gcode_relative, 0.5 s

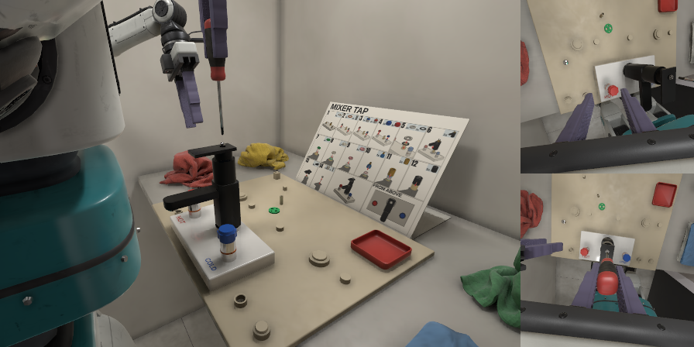R 332 98 410, 0 0 -100, 0 -100 0, 29. L 333 267 261, 0 -34 -94, 0 -94 34, 50. Base. Camera 117 -397 382, 49 79 -36, 85 -53 -2

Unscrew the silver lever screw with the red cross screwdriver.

T1 G91 G1 X-0.7 Y-0.3 Z-9.6 A0.0 B0.0 C0.0 S0.3
